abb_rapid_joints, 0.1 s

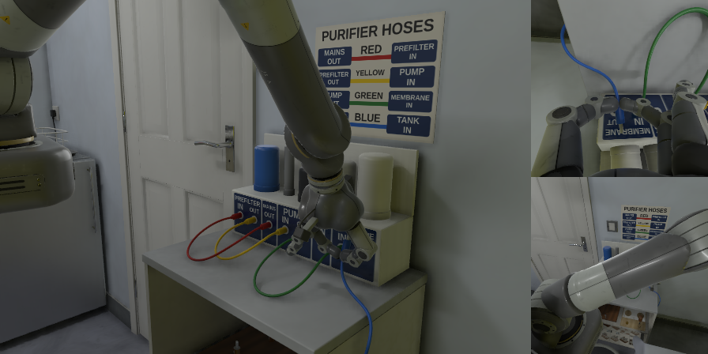R joints 70 58 48 112 -68 21 -89, 598 -207 79, 40 16 -90, -19 98 9, 0, tips 0 -14 158, 30 102 174, 0 10 161, -30 99 175. Torso joints 830. Camera 40 -728 394, 57 79 -21, 81 -59 0
MoveAbsJ [69.8,57.6,48.3,112.0,-67.7,20.9,-89.0], vmax, fine, tool0;
g_MoveTo 0.1;
Set_thumb [0.0,-13.7,158.4];
Set_index [30.3,101.9,174.0];
Set_middle [0.0,9.7,161.4];
Set_ring [-30.3,99.1,175.1];
Set_torso [829.6];

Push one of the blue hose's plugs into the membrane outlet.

MoveAbsJ [78.3,60.3,55.7,113.3,-65.5,29.3,-106.7], vmax, fine, tool0;
Set_thumb [0.0,-6.6,154.0];
Set_index [30.3,107.7,170.0];
Set_middle [0.0,-2.5,154.1];
Set_ring [-30.3,99.0,175.2];
